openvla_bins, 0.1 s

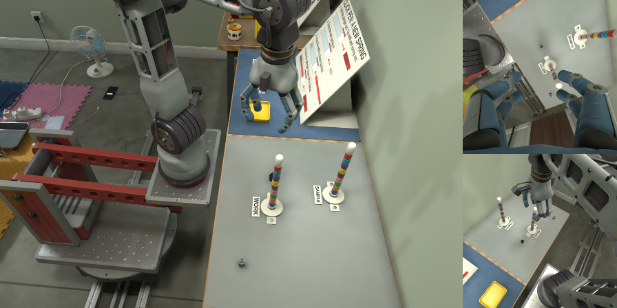R 85 -83 748, 0 68 73, 86 37 -34, 59, tips 19 -38 146, 18 37 146, -18 37 146, -18 -37 146. Camera 771, 0 -68 -74

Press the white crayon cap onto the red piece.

128 127 128 128 128 128 120 128 128 128 128 128 128 128 128 128 128 128 128
